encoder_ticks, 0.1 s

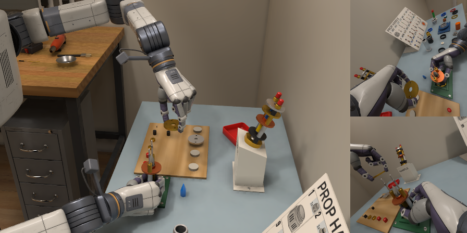R joints 22 50 -41 106 94 -16 28, 539 -107 864, 5 93 -36, 99 -1 12, 7, tips 22 31 124, 17 63 125, 6 43 72, -10 40 64, -21 39 58. L joints 100 26 -96 93 84 -53 26, 586 -22 984, 1 -2 -100, -69 73 -2, 29, tips 15 -16 124, 15 -76 125, 6 -45 63, -10 -43 56, -22 -41 51. Torso joints 628. Base. Camera 677 -840 1475, -9 86 -50, 99 11 1
2294,2621,1583,3259,3120,1868,2363,7,22,31,124,17,63,125,6,43,72,-10,40,64,-21,39,58,3187,2339,959,3106,3001,1447,2340,29,15,-16,124,15,-76,125,6,-45,63,-10,-43,56,-22,-41,51,628,0,0,2048

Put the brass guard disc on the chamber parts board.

2295,2616,1575,3248,3114,1861,2362,8,15,30,124,15,63,125,6,43,72,-10,40,64,-21,39,58,3166,2376,926,3101,2918,1458,2443,14,16,-30,123,17,-60,123,6,-45,63,-10,-44,56,-21,-41,51,627,0,0,2048
